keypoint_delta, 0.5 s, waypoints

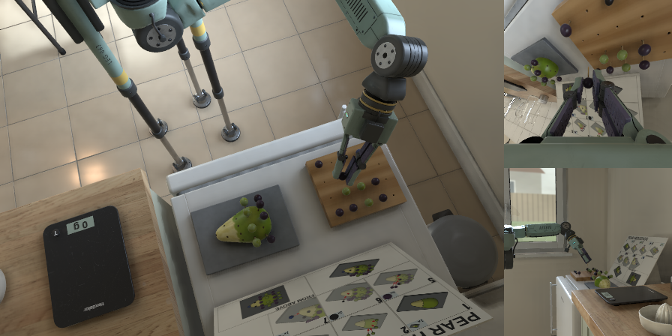R 147 726 238, -28 77 -58, 96 19 -22, 15. Base. Camera 1699, -6 94 32, 100 6 0

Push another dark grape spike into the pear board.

R423511376442474532425495537 B500500500
